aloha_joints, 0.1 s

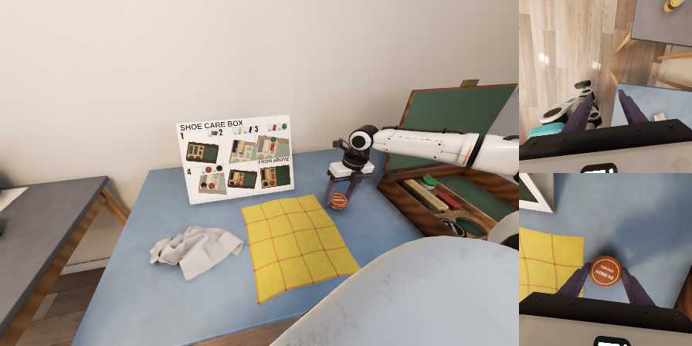R joints 83 91 -98 99 88 -75 30, 356 -525 28, 0 0 -100, -35 -94 0, 74. L joints 138 79 -124 135 -75 94 -42, 302 314 182, 0 0 -100, 100 -9 0, 61. Torso joints 365. Base. Head -32 40. Camera 142 -45 523, 65 -41 -64, -53 -85 0
[2.409, 1.385, -2.169, 2.348, -1.305, 1.634, -0.733, 0.48, 1.450, 1.580, -1.710, 1.732, 1.530, -1.315, 0.516, 0.58, 0.365, 0.000, 0.000, 0.000, -0.559, 0.697]

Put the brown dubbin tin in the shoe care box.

[2.409, 1.386, -2.169, 2.348, -1.306, 1.634, -0.734, 0.48, 1.470, 1.593, -1.678, 1.747, 1.537, -1.367, 0.516, 0.47, 0.365, 0.000, 0.000, 0.000, -0.556, 0.697]
